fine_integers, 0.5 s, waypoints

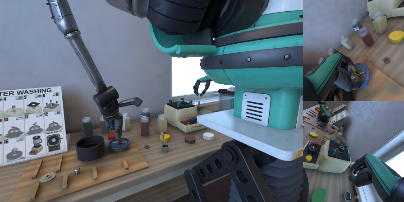R 539 -271 150, 12 24 -96, 42 87 26, 10, tips 15 35 124, 21 59 125, 4 60 125, -12 60 122, -27 62 109. L 370 287 51, 0 0 -100, -96 29 0, 35, tips 16 -12 125, 15 -79 126, 6 -45 65, -10 -42 58, -22 -41 53. Base. Camera -214 372 343, 90 -36 -24, -38 -92 -3
53946,-27062,15006,6878,29758,3992,959,1525,3468,12445,2083,5900,12528,375,5956,12530,-1234,5984,12204,-2721,6155,10922,36972,28735,5102,-18711,25229,78,3486,1588,-1196,12469,1491,-7904,12557,611,-4459,6520,-1040,-4172,5835,-2179,-4120,5272,0,0,0

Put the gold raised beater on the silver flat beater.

53939,-27059,15011,6879,29761,3991,977,1512,3473,12446,2080,5914,12505,376,5944,12499,-1235,5979,12206,-2728,6149,10923,36982,28738,4838,-18711,25233,83,1966,1600,-1804,12356,1586,-7275,12464,613,-4468,6522,-1056,-4196,5835,-2140,-4081,5327,-3,-1,-3
